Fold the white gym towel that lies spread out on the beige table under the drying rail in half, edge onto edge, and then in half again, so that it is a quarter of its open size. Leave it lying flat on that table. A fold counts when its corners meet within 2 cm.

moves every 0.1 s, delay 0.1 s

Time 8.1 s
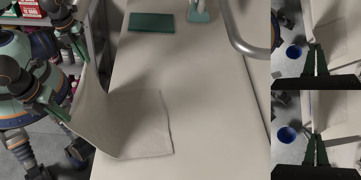C548 R451649353537592512592466483004e362612329 L455649417529596498595471493005e465594485

R545507501492490491500 L531509504500497512500e529526509
R551508501490488489500 L535511504500497515500
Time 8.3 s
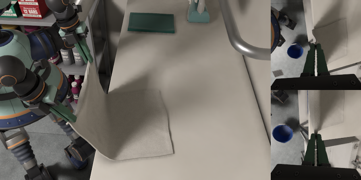C548 R458650353540591511592461490004e368613331 L460650417523597498597477494005e471600486

R552513501489487487500 L538515504500496516500
R551519501489487487500 L539520505500496516500
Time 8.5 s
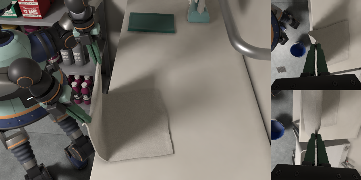C548 R472653354548587507587451505004e375616333 L470654418507600498600493497005e477607488

R544525502489487487500 L538527504500496515500
R538530502489488487500e515517501 L536532504500497515500
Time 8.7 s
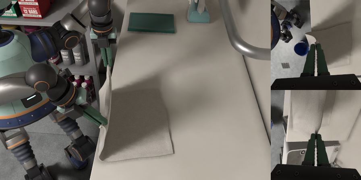C548 R480657354554584506583446515004e380620334 L477658419498600498600502500005e482614490

R534532502490489488500e514518501 L535534504500497514500
R532532501491490490500e515521502 L535533504500497512500
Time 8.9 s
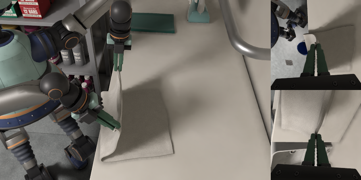C548 R488664355561579505576440526004e383624335 L485665419486599498599514502005e486620490

R532530501492491491500e517523505 L534531504500498510500
R532529501493492492500e519524508 L535529504500498509500
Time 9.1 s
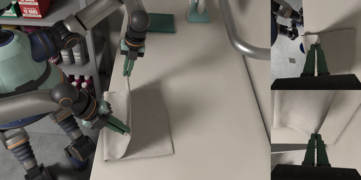C548 R497672356567574505568437538004e387629336 L494674420475597498597525504005e488624489

R532529501494493493500e520525511 L535529504500498508500
R531526500494494493500 L533527503500498508500
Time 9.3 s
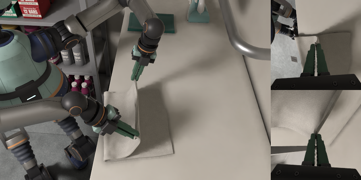C548 R502677356569572506564436543004e391635338 L500678421470595497595530506005e490626487

R526522500494495494500 L528523503501498506500
R519517499496496495500 L522516502500499504500
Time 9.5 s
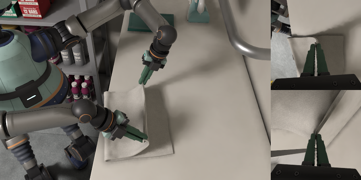C548 R510684357573568506557435550004e395640341 L508685421463593497593537508004e492627484

R510509498498498497500 L512508501500500502500
hold
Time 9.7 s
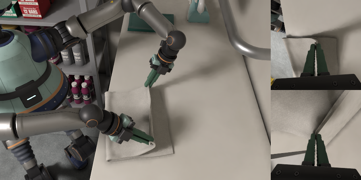C548 R512686357574567507555434551004e397642342 L511687422461592496592539508004e493628482

hold
hold
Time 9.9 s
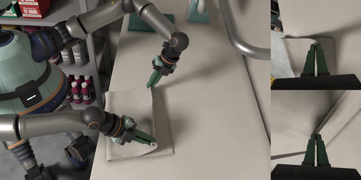C548 R512686357574567507554434552004e397642343 L511688422461592497592539508004e493628482

hold
R500501496 L508500498
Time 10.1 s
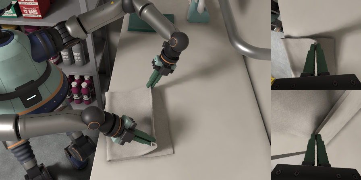C548 R512686357574567507554434552004e397642343 L512688422461592497592539508004e493628482

R501502495 L516502497
R503508495 L516507497
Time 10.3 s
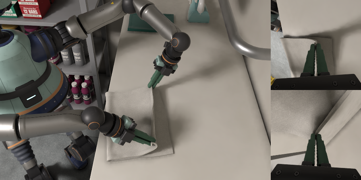C548 R513687357574567507554434552004e397643343 L515688421461592497592539508004e493628479

R504513496 L512512498
R504515497 L508514499
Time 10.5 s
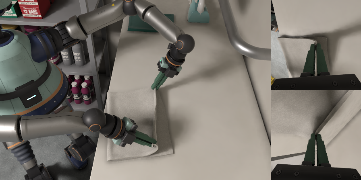C548 R514689357574567507554434552004e398645344 L518691421461592496592539508004e494628477

R504514498500501500514 L505513500500500500514
R503508497 L503507500
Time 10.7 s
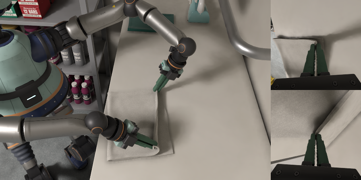C548 R515693356574567507555434552013e399647345 L519695421461592497592540508016e495630476

R501502498500500500521 L501500499500500500519
R501498500 L500496498
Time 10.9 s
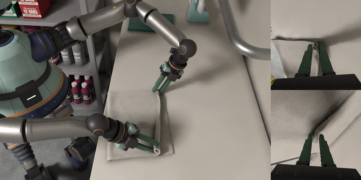C548 R515693356574567507554434552026e399648345 L519695421461592497592540508027e495630476

R501497500 L501497498
L501498499
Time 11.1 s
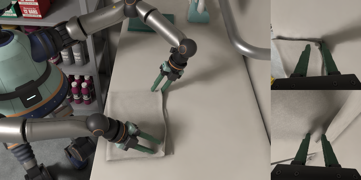C548 R515692356574567507554434552030e399647345 L519694421461592497592539508030e495629475

hold
hold
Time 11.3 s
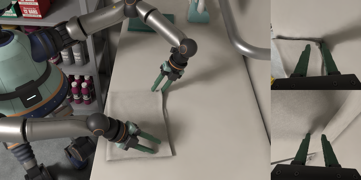C548 R515692356574567507554434552030e399647345 L519694421461592497592539508030e495629475

hold
R500488500 L507490500
R499476503501502501500 L512481500500498499503
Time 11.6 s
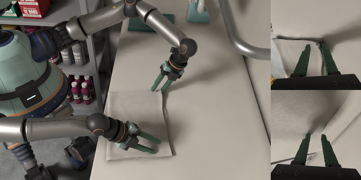C548 R515690356574567507554434552030e399646345 L521692421461592496592539508030e495629474

R489474514508508504500 L509480500502490497500
R477479527516514507504 L503484499504480495500
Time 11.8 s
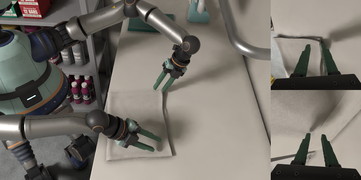C548 R515686357574567506557434549030e399642345 L523689421462592496592538511033e494627474

R469486533520518509500 L497489498505475494500
R467493536522519509505 L494493497505473494503
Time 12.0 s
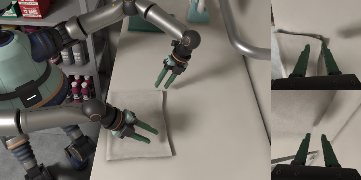C548 R507681366569572507568432527034e396635343 L522685420468595492589532532033e493626478

R468497537523520510500 L494497498505472494500
R468498539523520510500 L494497498505471494500
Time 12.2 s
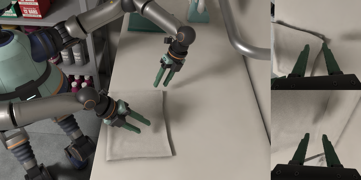C548 R500680374566575509575434505036e394631343 L521684420475596489581527552036e491625482

R470499538522520510500e494482502 L496498498505472494500
R472502538523520510500e496486503 L498499498505472494500
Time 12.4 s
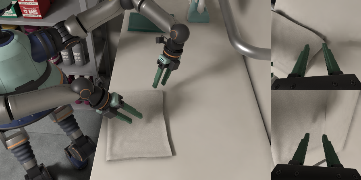C548 R495680381563577511578438488036e392627343 L520684420480597488573523565036e490623485

R474504538523520510500e497490503 L499501498505472494500
R476505538523519510503e499492504 L501502499506472494500
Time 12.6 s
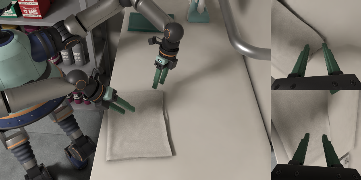C548 R487681391558579516578451461036e392624344 L520684419489599489554515583036e488622487

R478506539523519510500e501494505 L503502499506472493500
R479508539522520510500 L504503499505472493500
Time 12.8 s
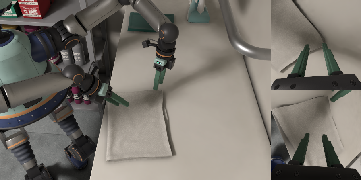C548 R484682397556580520575461447039e392623345 L520684419495599491541510591036e487619486

R480509538522520510500 L504504499505472494500
R482509536521519509500 L504504500504473494500
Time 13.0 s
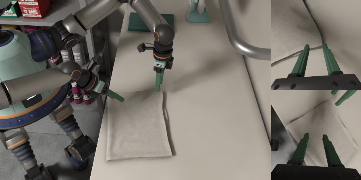C548 R478684408553580527566480427039e392622346 L521685419503600495516504599036e486617484

R486506528517515507500 L503503500504479495500
R490504520512510505500 L503502500503485497500
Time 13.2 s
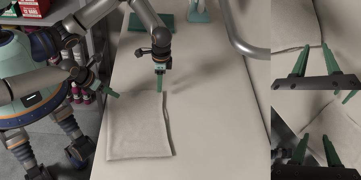C548 R475686415552579531557494418039e393621348 L522686419507600499499501600036e486614482

R495503510506505503500 L502502500501492498500
R498501503502502501500
